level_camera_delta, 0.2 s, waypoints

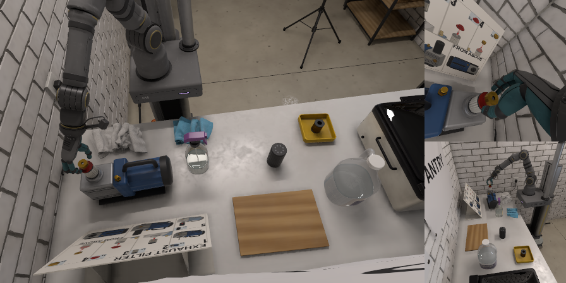R -406 695 337, 0 100 1, -43 1 -90, 38, tips 13 14 104, 18 64 105, 3 64 105. Base. Camera 923, -1 86 51, 100 2 0

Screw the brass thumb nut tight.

R498499500500455499501t500500500i500500500m500500500 B500500500
